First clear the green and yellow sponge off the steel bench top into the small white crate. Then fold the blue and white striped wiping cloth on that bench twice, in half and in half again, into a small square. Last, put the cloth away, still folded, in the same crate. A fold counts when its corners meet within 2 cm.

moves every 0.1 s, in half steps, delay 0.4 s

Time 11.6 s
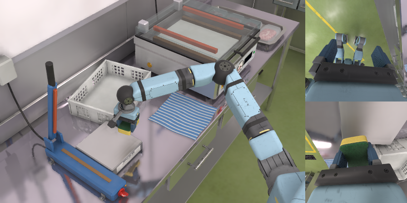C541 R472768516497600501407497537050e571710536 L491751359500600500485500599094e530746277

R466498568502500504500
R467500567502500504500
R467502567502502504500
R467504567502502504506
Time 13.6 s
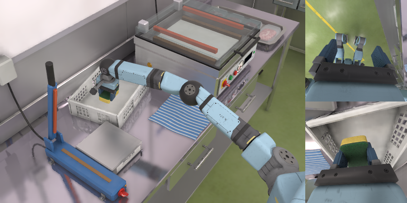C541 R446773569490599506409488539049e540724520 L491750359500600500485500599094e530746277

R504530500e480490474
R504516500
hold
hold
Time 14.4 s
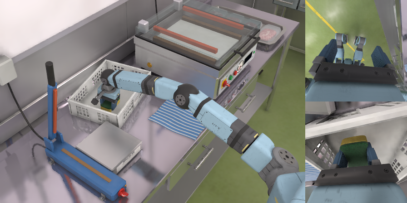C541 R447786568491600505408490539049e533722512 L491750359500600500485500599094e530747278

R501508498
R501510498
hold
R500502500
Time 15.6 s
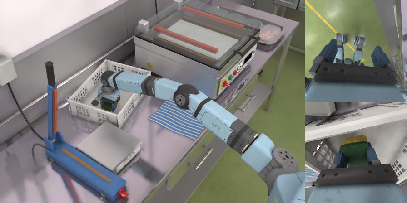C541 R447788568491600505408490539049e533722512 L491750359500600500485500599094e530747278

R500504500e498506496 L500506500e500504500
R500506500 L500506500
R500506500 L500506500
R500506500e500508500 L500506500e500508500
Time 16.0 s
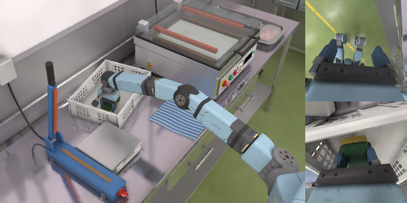C541 R447789568491600505408490539049e533723512 L491751359500600500485500599094e530747277

R502508501 L500508500
R500508500 L500508500
R500508500e499508502 L500508500e499508502
R500510500 L500510500
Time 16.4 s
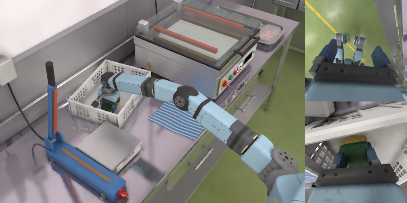C541 R447790568491600505408490539049e533724512 L491752359500600500485500599094e530748277

R500510500e498512499 L500510500e500512500
R500510500 L500510500
R500510500 L500510500
R500508500e499510502 L500508500e499508502
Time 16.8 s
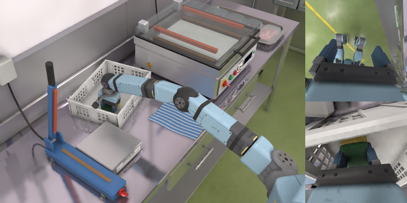C541 R447792568491600505408490539049e533726512 L491754359500600500485500599094e530750277

R500512500 L500512500
R500512500e500514500 L500510500e500512500
R500508500 L500508500
R500508500 L500508500
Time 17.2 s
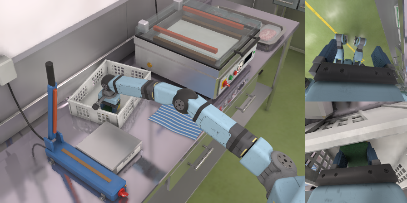C541 R447794568491600505408490539049e533728512 L491756359500600500485500599094e530752277

R500508500 L500508500
R500510500e500512500 L500510500e500512500
R500508500 L500510500
R500506500 L500508500
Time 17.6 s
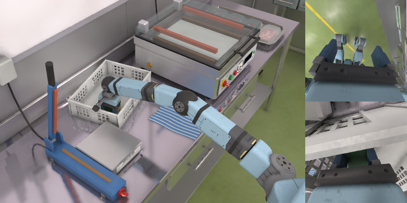C541 R447797568491600505408490539049e533730512 L491759359500600500485500599094e530754277

R500500500 L500500500
L500498500
hold
hold
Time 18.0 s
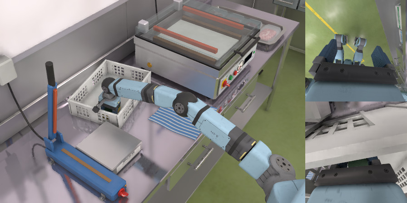C541 R447798568491600505408490539049e533732512 L491761359500600500485500599094e530756277

hold
R500502500500500500529
hold
hold
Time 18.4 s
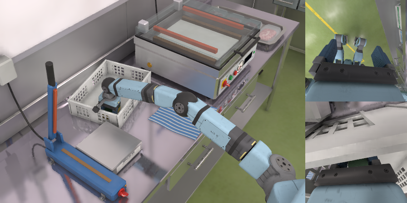C541 R447798568491600505408490539049e533732512 L491760359500600500485500599094e530756277

hold
hold
hold
hold
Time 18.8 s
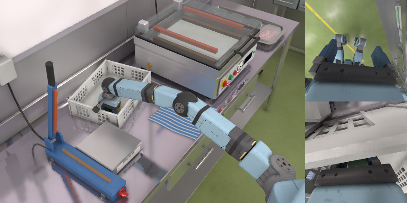C541 R447798568491600505408490539049e533732512 L491760359500600500485500599094e530756277

hold
hold
hold
R500482500
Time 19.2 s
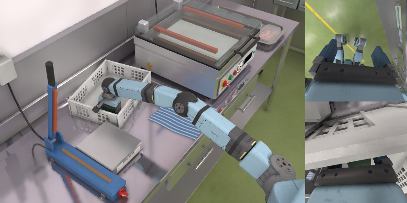C541 R447798568491600505408490539078e533732512 L491761359500600500485500599094e530756277

R500462500e512486507
R504442498
R510432494500500500503e527468516
R514422492500504500500e538464523
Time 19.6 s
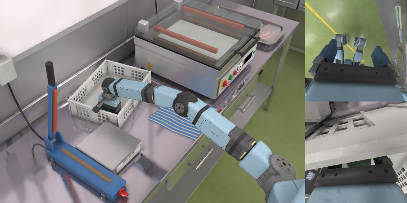C541 R447798568492600505408490539078e533732512 L491761359500600500485500599094e530756277

R520422491498506499497e540462524
R524432487499510497500
R530450485499516497491
R537464485497524498500
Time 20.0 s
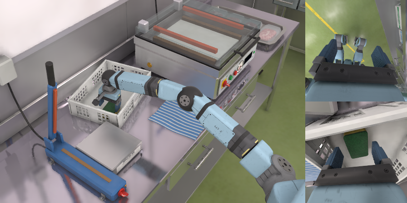C541 R448785567491600505409490539078e537727514 L491761359500600500485500599094e530756277

R546474485495530497500
R551480484495534497500
R555482482498536496495 L500500500
R560484482498534496500
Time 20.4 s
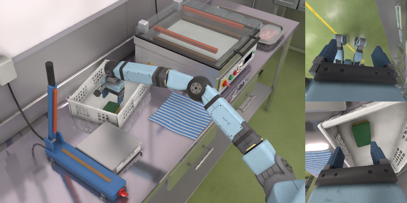C541 R454771564493600505413492549072e546717518 L491761359500600500485500599094e530756277

R561486483495534497497
R563490484495534497500e559466510
R563492484496534495500
R560494482496534495500
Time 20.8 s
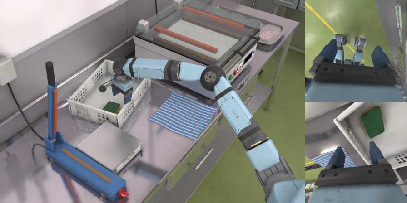C541 R468766560496600504431495572067e562705523 L491761359500600500485500599094e530756277

R557496483497534498495e549468499
R556500484497536498500
R557502483498536499500
R554504483501534498500e555484505
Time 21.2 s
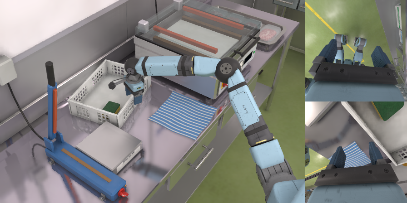C541 R480764557499600501450498586064e573699525 L491761359500600500485500599094e530756277

R555506482499534497495
R555512482498534499500
R553512481500534500500e549484496
R552512482500536500500e550492502
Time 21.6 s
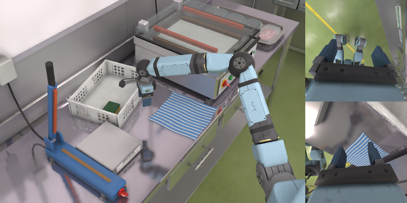C541 R493764553499600500475500597059e584693525 L491761359500600500485500599094e530756277

R551518484498536499496e550502509
R548522486498534499500
R544522489498534499497e535496500
R539522493501534498500
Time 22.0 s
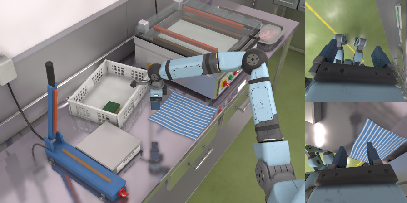C541 R505767549499600500502500600054e596689525 L491761359500600500485500599094e530756277

R535528500501532498495e522502502
R530544504500528500500
R525558505500524500500
R519554504500518500500
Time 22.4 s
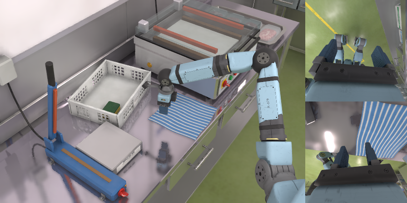C541 R516771546499600500529501596047e606689526 L491761359500600500485500599094e530756277

R512544503500512500500
R508526502498506499500
R502508501498502499503
hold
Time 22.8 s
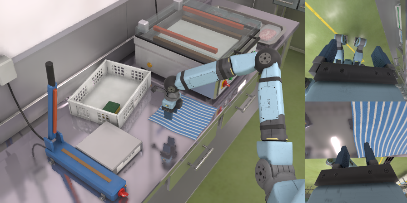C541 R522782547500600500549500587042e609689526 L491760359500600500485500599094e530756277

R501498498500500500496
hold
R500500500
hold
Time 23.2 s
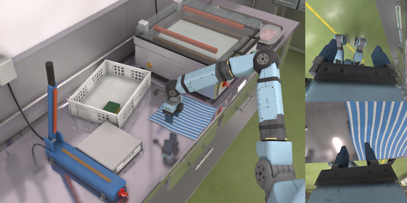C541 R523787547500600499552501585045e608691528 L491761359500600500485500599094e530756277

hold
R502508504
R506518510502502501500
R508530514e491504504
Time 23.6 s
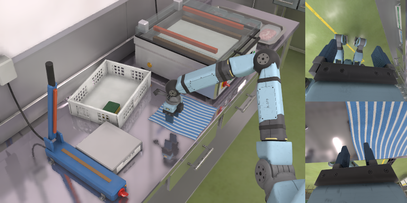C541 R523786547500600499552501585040e608691528 L491761359500600500485500599094e530756277

R509538512503502499500
R507542509
R502542504500502500500
R500534500
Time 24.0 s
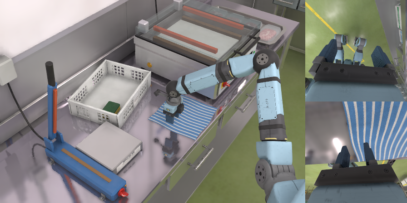C541 R524789548499600500553500585040e608692528 L491760359500600500485500599094e530756277

R500522500
R501512498
hold
R500500500
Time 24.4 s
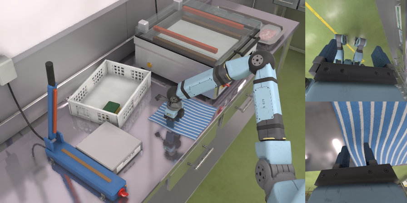C541 R525798550500600500554500584040e605694530 L491761359500600500485500599094e530756277

hold
hold
R500502500
R500504500
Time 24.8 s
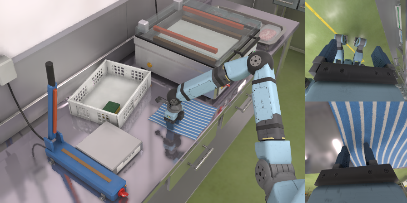C541 R525801550500600501554500584040e604696531 L491761359500600500485500599094e530756277

R500506500
R500506500
R500506500
R500506500
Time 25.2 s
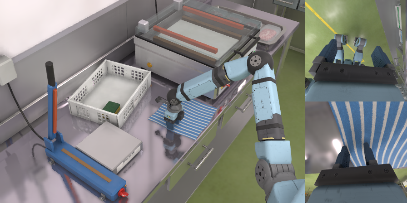C541 R525801550500600501554500584040e604696531 L491761359500600500485500599094e530756277

R500506500
hold
R502506501
hold
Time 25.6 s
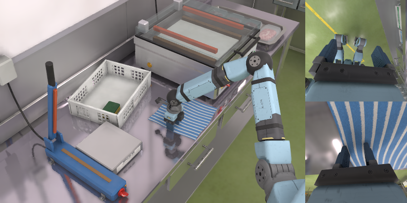C541 R525802550500600501554500584040e604696531 L491761359500600500485500599094e530756277

R500508500
hold
hold
R502506501500500500496
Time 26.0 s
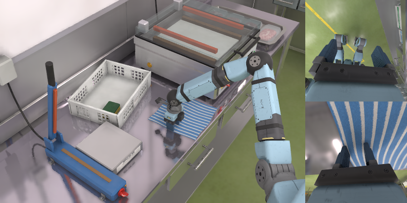C541 R525802550500600501554500584040e604696532 L491761359500600500485500599094e530756277

hold
R500506500501500498495
hold
R501508503500500500496
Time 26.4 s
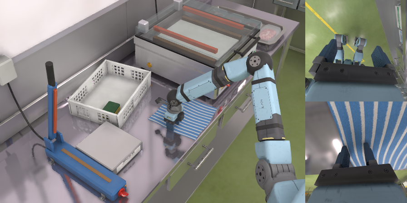C541 R525802550499600500554500584040e604697532 L491761359500600500485500599094e530756277

hold
R502506501501500498497
hold
R500508500500500500497
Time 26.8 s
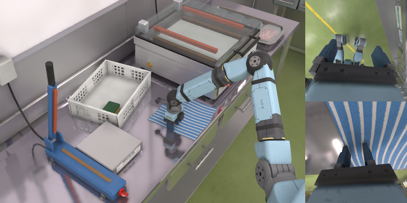C541 R525802550500600500554500584031e604697532 L491761359500600500485500599094e530756277

hold
hold
R502506501
R502506501501500498496
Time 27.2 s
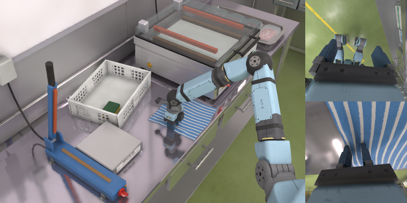C541 R525802550500600500554500584025e604697532 L491761359500600500485500599094e530756277

hold
R500508500500500500497
hold
R502506501501500498497
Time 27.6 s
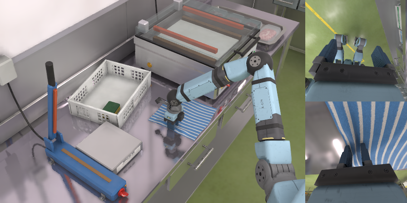C541 R525802550499600500554500584021e604697532 L491761359500600500485500599094e530756277

hold
hold
R501508503
R501508503500500500496
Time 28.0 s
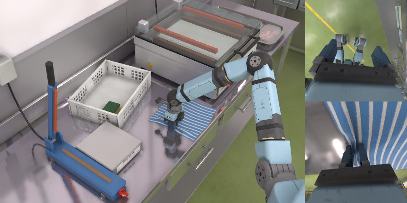C541 R525802550499600500554500584016e604697532 L491760359500600500485500599094e530756277

hold
R500506500
hold
R502508501500498500497
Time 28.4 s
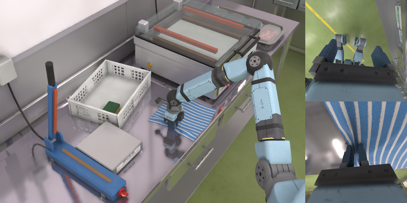C541 R525802550500600501554500584012e604697532 L491760359500600500485500599094e530756277

R502508501500498500505
hold
hold
R500506500501500498490
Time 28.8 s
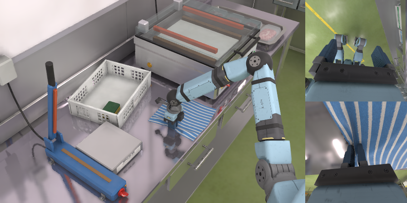C541 R525802550500600500554500584009e604697532 L491760359500600500485500599094e530756277

hold
R500508500500500500500
hold
hold
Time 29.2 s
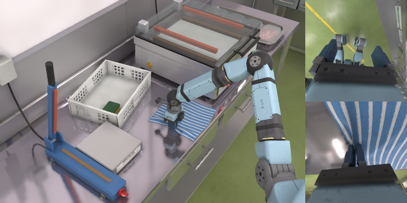C541 R525802550500600501554500584002e604697532 L491760359500600500485500599094e530756277

R500506500
hold
hold
R500508500
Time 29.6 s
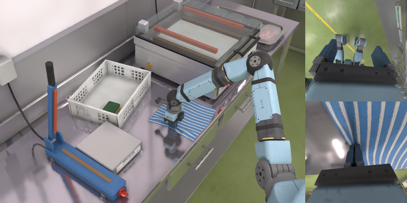C541 R525802550500600501554500584002e604697532 L491760359500600500485500599094e530756277

hold
hold
R498500499
R496494495498500499500
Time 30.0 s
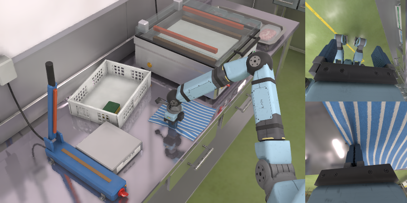C541 R525802550500600501554500584002e604697532 L491760359500600500485500599094e530756277

R490490489
R486490485
R483492481
R480496479
